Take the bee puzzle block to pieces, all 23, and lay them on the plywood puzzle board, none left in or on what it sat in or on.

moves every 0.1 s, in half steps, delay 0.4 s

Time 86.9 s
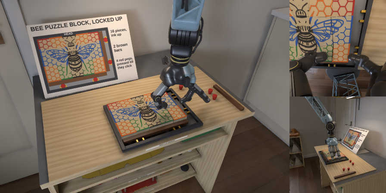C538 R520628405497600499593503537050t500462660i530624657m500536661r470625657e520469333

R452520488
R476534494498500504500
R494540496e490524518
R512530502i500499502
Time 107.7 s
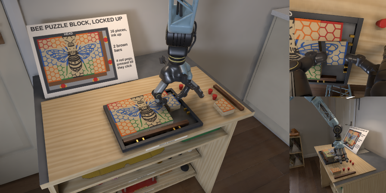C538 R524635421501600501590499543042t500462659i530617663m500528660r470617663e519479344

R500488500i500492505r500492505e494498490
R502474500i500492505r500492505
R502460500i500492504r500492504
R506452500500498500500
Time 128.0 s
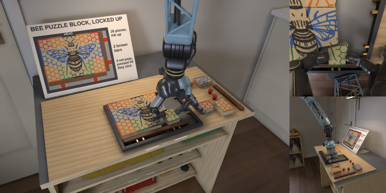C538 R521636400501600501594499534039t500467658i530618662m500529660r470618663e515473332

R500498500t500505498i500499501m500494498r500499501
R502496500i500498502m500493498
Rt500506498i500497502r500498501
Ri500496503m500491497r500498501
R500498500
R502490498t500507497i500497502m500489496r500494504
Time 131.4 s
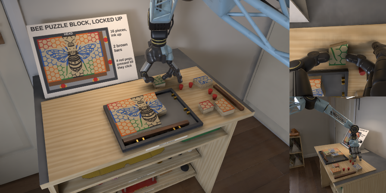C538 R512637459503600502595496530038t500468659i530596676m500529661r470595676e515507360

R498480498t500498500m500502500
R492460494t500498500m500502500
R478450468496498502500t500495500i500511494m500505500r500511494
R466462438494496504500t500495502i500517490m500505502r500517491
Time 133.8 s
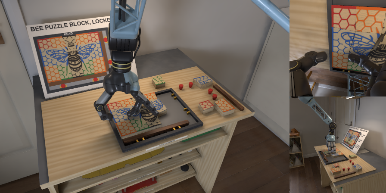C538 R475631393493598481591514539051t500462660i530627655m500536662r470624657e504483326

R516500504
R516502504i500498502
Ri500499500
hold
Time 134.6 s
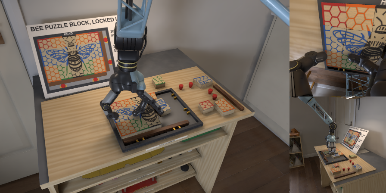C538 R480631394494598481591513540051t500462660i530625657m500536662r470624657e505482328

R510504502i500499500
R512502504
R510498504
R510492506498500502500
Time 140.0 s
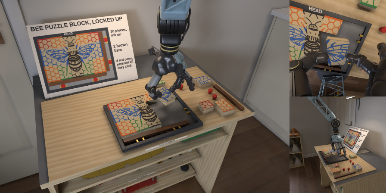C538 R518623417501600501579499561042t500465659i530607670m500530661r470606670e520471335

R572498544502408500500
R572502544502410500500t500515493i500497501m500477488r500497501
R562516538502418500500
R550530530502434500500t500516493i500497501m500475488r500496502
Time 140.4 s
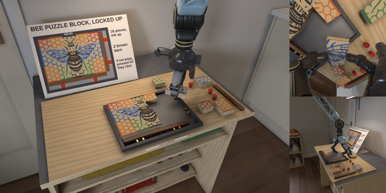C538 R531623426501600502530498595042t500465659i530604672m500530661r470603672e534468347

R530544516500460500500i500497501m500474487r500497501
R512554508500484502500
R498550500t500517492i500497502r500497501
R498540500
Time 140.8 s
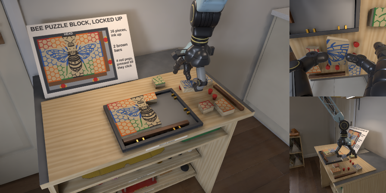C538 R545624435499600503468496595042t500465659i530600674m500530661r470600674e550467358

R500520500
hold
hold
R500502500t500514494i500499500m500477489
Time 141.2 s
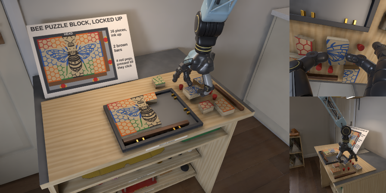C538 R549634437498600503451497587042t500465659i530597675m500530661r470596675e556473365

R500504500t500506498m500490496
Rt500500501i500501500m500500501
R500500500t500499501i500501500m500501500
R498482500t500499502
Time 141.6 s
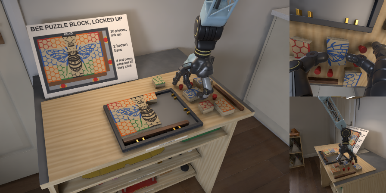C538 R549637437498600503452496587042t500465659i530595676m500530661r470596675e555474367

R492464498t500498503m500502500
R468454494t500498503i500509495m500504499r500510495
R440466488500502498500t500498501i500517490m500505500r500516491
R412482484498506498500t500499499i500518489r500517490
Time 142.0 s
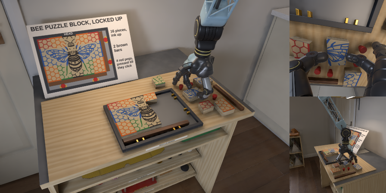C538 R549636437498600503452496588042t500465659i530596676m500530661r470596675e556474367

R398496480498508498500t500500498i500516489m500502501r500515490
R392502480498508498500t500500497i500513490r500511492e426518472
R388504480498506498500t500500498i500510492r500509493e426522472
R384500478498506500500r500507495e430520470
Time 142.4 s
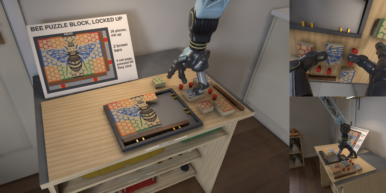C538 R541629436498600503453496588049t500463662i530607670m500534661r470607670e553470362

R392500478498506500500
R412502482r500503498
R436508486500502500500i500501499
R468508492500502500500
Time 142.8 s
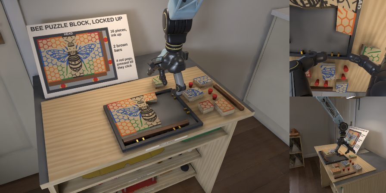C538 R519629432499600502457498590050t500463659i530622659m500536662r470620660e539473356

R488502498
hold
hold
hold
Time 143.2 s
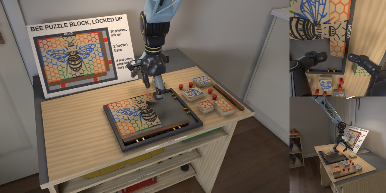C538 R503630428500600501460499592050t500463659i530624657m500536662r470625657e528477351

R500516500t500501500m500499500
R502532500t500503500i500498502m500495499r500499501
R502534500t500501499i500501500m500498498r500500499
R502522500t500501500i500500501m500498499r500499500
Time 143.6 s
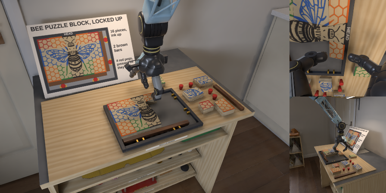C538 R502630428500600501460499592050t500463659i530625657m500536662r470625657e527477351

R500508500t500506497i500496504m500492496r500498502
Rt500499501i500499500m500499500r500503497
Rt500501500i500499501m500496499r500503497
Rt500498501i500503497m500504502r500505496
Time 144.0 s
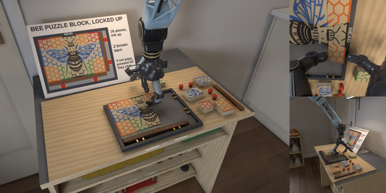C538 R502635428500600501460499592045t500464658i530625657m500533660r470623659e527480353

Rt500499500i500502498m500503501r500503497
Rt500505500m500498501r500505496
Rt500507500m500495500
hold
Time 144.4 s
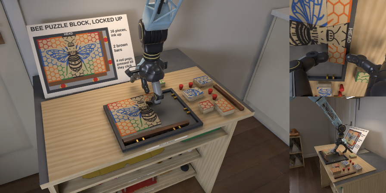C538 R502636428500600501460499592040t500466658i530623658m500529659r470620661e526481353

Rt500500499m500495500
Rt500502498i500500501m500496498
Rt500503498i500496503m500495498r500499500
Rt500505498i500495505r500499501
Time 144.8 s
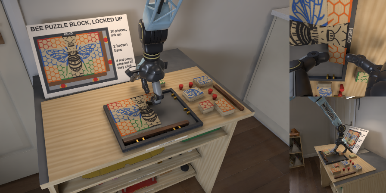C538 R502636428500600501460499592037t500468659i530624657m500528660r470622659e526481353

Ri500494505r500499501
Rt500506498i500495504m500494498r500500499
Rr500499501
Ri500496503m500493498r500498501
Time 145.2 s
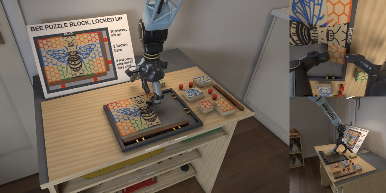C538 R502636428500600501460499592036t500468658i530622659m500527660r470621661e526481353

R500498500t500507497i500496503m500492497r500495504
R500488502i500496503m500491496r500496503
R502474502t500508497i500496503m500490496r500495504
R502460502
R498452500t500509497i500497502m500488495r500497502
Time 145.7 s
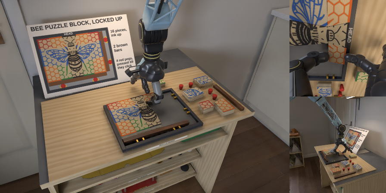C538 R502636428500600501460499592036t500468658i530616664m500527660r470619662e526481353

R486450494500506500500
R470454488500516500500t500510496i500497502m500486494r500498501
R440472476500536500500i500497502m500485493r500497502
R412490466500552500500t500511495i500496502m500484493r500496502
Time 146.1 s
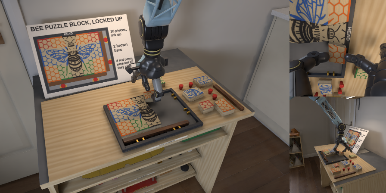C538 R503632428499600501460499592035t500468658i530612667m500527660r470614666e527478352

R394500458500562500500r500496503
R390500458502564500500t500512495i500497501m500483492r500496502
R390498460502564500500i500498501m500482492r500496502e420538436
R386498458502564500500
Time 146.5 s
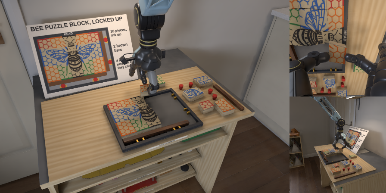C538 R497623426499600502472498596035t500469659i530609669m500527660r470611668e525474346

R386498456500564500500t500513494i500498502m500480491r500497502
R388500456502564500500
R390500460502564500500t500514493i500496502m500479489r500497502
R388502458502564500500
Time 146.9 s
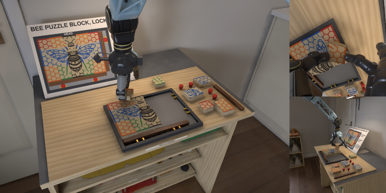C538 R476623418500600502516498599035t500469659i530605671m500527660r470605671e510480334

R390500460500564500500t500515493i500497501m500477488r500497501
R394504462500562500500i500498501r500497501
R406516468502556500500t500516492i500497501m500476487r500497501
R424532472502544500500i500497502m500475487r500497501
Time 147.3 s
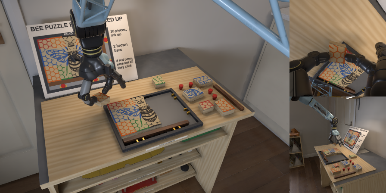C538 R453623409502600503557497582035t500469659i530603673m500527661r470602673e497490322

R456550484500526502500e474560492
R484560492500510502500i500498501r500497501e484544500
R500556500e492532506
R500540500e496520508
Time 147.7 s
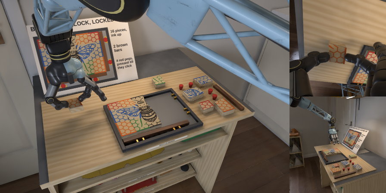C538 R432624401504600502586496550035t500469659i530599674m500527661r470599674e487502314

R500522500e496514504
R500508500
hold
R500504500i500499500m500475486
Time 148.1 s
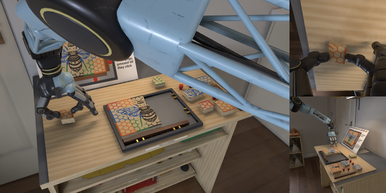C538 R426634398504600502592496540035t500469659i530596676m500527661r470595675e483512314

hold
Rt500508497m500486494
R500502500t500499500i500501500m500499500
Rm500501500
Rt500499500
R500490500t500498500m500502500
R500466498t500498500i500502499m500502500r500502499
R518452492500500504500t500495500i500508496m500506500r500508496
R552456482502500510500t500493502i500517491m500508502r500519490
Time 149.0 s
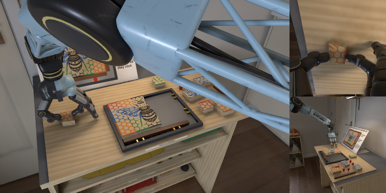C538 R426637398503600502592496540036t500469658i530596676m500527661r470595676e483514314

R582474474504500514500t500495502i500519488m500506502r500518490
R598488468506500516500i500516489r500518488
R606496462506502516500i500513490r500512491
R610498460506502518500i500509493r500509493e562396496
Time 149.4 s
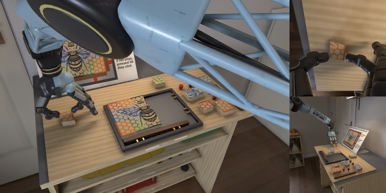C538 R427632398502600502592497540041t500467658i530598675m500530661r470597674e484509313

R604496462506502518500r500505496
R588502472504502514500i500502498
R564510480502500508500r500501499
R534520490i500501499
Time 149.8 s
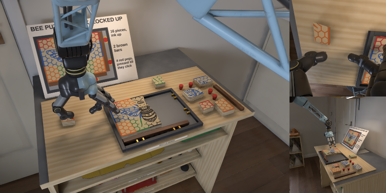C538 R444629392491599506592506540051t500462660i530619662m500536662r470619661e493488308

R512522496
R508514502
R512508502
R516504504
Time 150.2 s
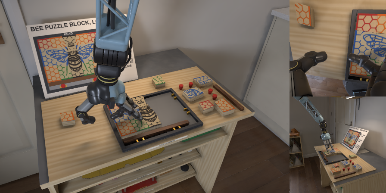C538 R462629386480598509591514539051t500462660i530624658m500536662r470624657e505472313

R516504504r500497502
R518504504r500497503
R522504504r500496503
R524502506
